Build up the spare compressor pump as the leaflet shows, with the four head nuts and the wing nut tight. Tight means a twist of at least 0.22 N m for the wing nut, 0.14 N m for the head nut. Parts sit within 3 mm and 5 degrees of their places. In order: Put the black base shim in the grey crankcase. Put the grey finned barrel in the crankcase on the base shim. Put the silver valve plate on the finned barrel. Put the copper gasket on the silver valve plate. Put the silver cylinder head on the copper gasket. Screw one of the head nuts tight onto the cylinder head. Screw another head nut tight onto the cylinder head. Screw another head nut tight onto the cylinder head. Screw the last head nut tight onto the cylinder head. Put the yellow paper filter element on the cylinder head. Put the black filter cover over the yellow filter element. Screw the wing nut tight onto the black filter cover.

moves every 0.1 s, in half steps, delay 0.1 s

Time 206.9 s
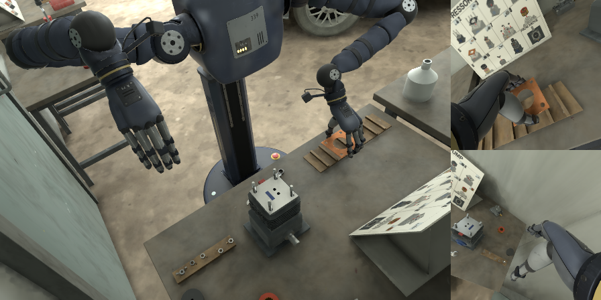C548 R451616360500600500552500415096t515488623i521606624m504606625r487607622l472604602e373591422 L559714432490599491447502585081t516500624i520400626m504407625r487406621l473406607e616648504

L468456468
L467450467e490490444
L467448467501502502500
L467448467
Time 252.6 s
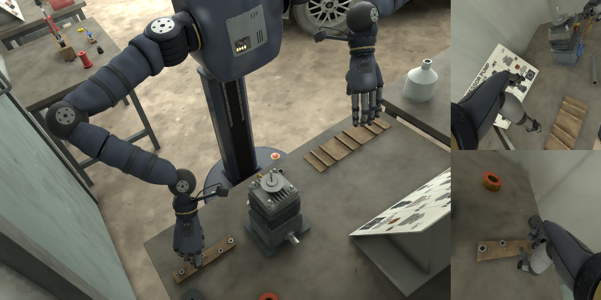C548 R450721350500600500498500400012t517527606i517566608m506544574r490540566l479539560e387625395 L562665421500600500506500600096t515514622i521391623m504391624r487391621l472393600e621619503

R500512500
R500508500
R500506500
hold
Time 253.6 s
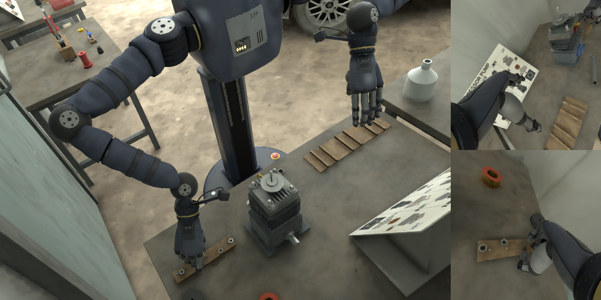C548 R449724350500600500497500400012t517527606i517566608m506544574r490540566l479539560e389626394 L562665421500600500506500600096t515514622i521391623m504391624r487391621l472393600e621619503

R500504500
hold
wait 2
R501502502
R501504502
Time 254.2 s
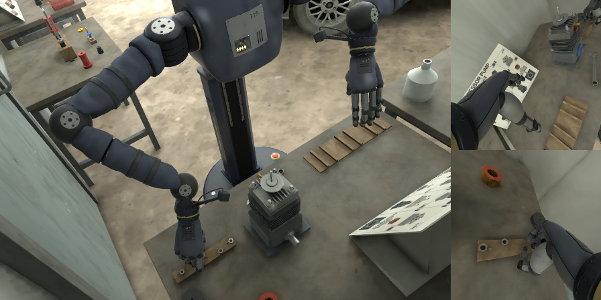C548 R449725350500600500497500400012t517527606i517566608m506544574r490540566l479539560e389626393 L562665421500600500506500600096t515514622i521391623m504391624r487391621l472393600e621619503

R501504502
R501502502
R500502500
R500502500
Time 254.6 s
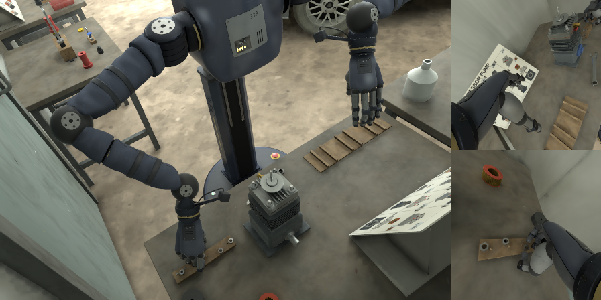C548 R449725351500600500497500400012t517527606i517566608m506544574r490540566l479539560e390627393 L562665420500600500506500600096t515514622i521391623m504391624r487391621l472393600e621619503

R500502500
R500502500
R500502500
R500504500
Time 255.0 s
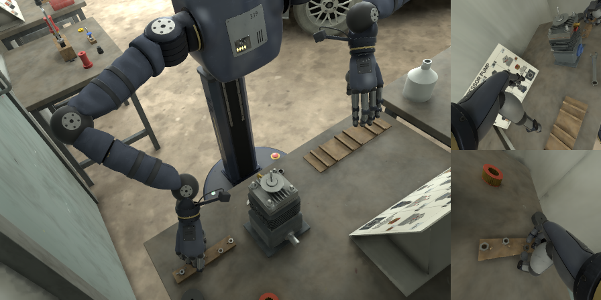C548 R449726351500600500497500400012t517527606i517566608m506544574r490540566l479539560e390627393 L562665421500600500506500600096t515514622i521391623m504391624r487391621l472393600e621619503

hold
hold
Rt500504500i500496501
Rt500505500
Ri500495501
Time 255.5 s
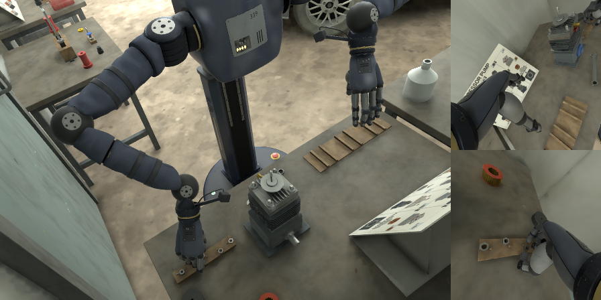C548 R449726350500600500497500400011t517528607i517565607m506544574r490540566l479539560e390627393 L562664421500600500506500600096t515514622i521391623m504391624r487391621l472393600e621619503

Ri500495500
Rt500502500i500495500
Ri500495500
Ri500500501
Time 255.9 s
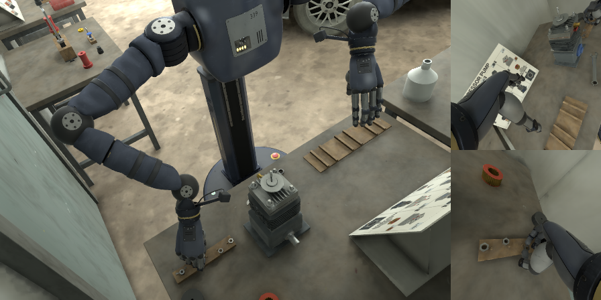C548 R450726350500600500497500400003t517533606i518559608m506544574r490540566l479539560e390627393 L562665421500600500506500600096t515514622i521391623m504391624r487391621l472393600e621619503

Rt500500499i500499499m500500499r500500499l500500499
Rt501502498i501497498m500500497r500500497l500500497
R498502501l501500497
Rt501503499m500500497r500500497
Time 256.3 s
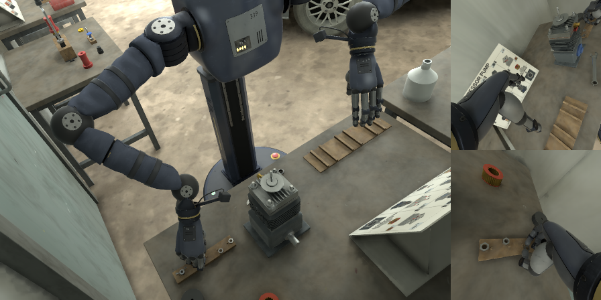C548 R450726350500600500497500400003t517533606i519558607m506544573r490540565l479539559e390627393 L562665421500600500506500600096t515514622i521391623m504391624r487391621l472393600e621619503

Ri500496499m500500497r500500497l501501498
Rm500500497r500500497l500500498
Rm500500497r500500497l500500498
Rm500500497r500500497l500500498
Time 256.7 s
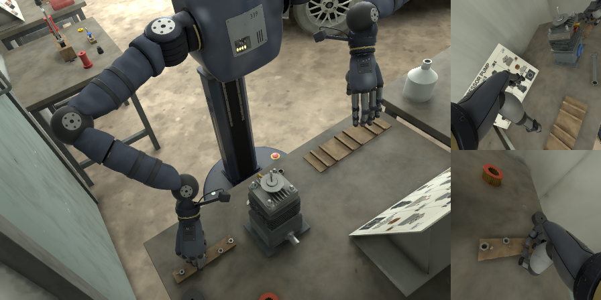C548 R449726351500600500497500400002t518534606i518558607m506544569r490540561l479540555e390627393 L562664421500600500506500600096t515514622i521391623m504391624r487391621l472393600e621619503

hold
Rm500500497r500501498l500501498
R500500500
R498498501
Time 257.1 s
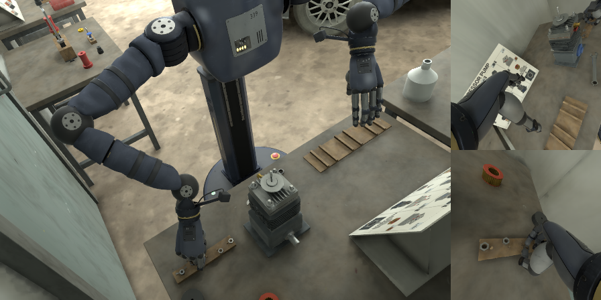C548 R449726350500600500497500400002t518534606i518558607m506544565r490541558l479540553e390627393 L562665421500600500506500600096t515514622i521391623m504391624r487391621l472393600e621619503

R498494501m500501500r499502499l500501500
R500488500
R502482499
R500480500
